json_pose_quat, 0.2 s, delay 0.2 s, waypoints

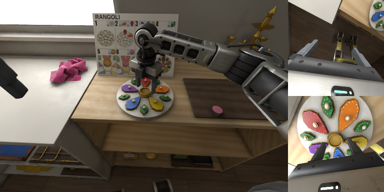R 485 -86 51, 0 0 -100, -72 -69 0, 68. L 282 219 264, 0 0 -100, 0 -100 0, 110. Base. Head -10 46. Camera 119 -14 383, 68 -12 -72, -17 -98 0
{"right": {"position": [0.485, -0.086, 0.051], "rotation": [0.001, -0.920, 0.391, 0.000], "gripper": 0.068}, "left": {"position": [0.282, 0.219, 0.264], "rotation": [0.000, 1.000, 0.001, 0.000], "gripper": 0.110}, "base": [0.000, 0.000, 0.000], "head": [-0.174, 0.804]}

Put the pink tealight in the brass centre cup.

{"right": {"position": [0.475, -0.106, 0.070], "rotation": [0.000, -0.921, 0.389, -0.001]}, "head": [-0.171, 0.803]}
